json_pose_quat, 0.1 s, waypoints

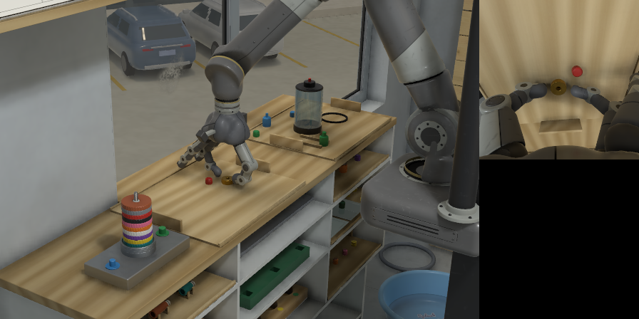R 520 140 18, 0 0 -100, 99 -12 0, 41, tips 0 -33 158, 30 124 157, 0 31 160, -30 124 158. Base. Camera -487 1555 812, 52 -76 -39, -82 -57 1
{"arm": {"position": [0.520, 0.140, 0.018], "rotation": [0.002, 0.748, 0.664, 0.001], "gripper": 0.041, "thumb": [0.000, -0.033, 0.158], "index": [0.030, 0.124, 0.157], "middle": [0.000, 0.031, 0.160], "ring": [-0.030, 0.124, 0.158]}, "base": [0.000, 0.000, 0.000]}

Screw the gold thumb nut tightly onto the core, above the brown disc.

{"arm": {"position": [0.521, 0.140, 0.017], "rotation": [0.003, 0.748, 0.663, 0.003], "ring": [-0.030, 0.125, 0.157]}, "base": [0.000, 0.000, -0.001]}
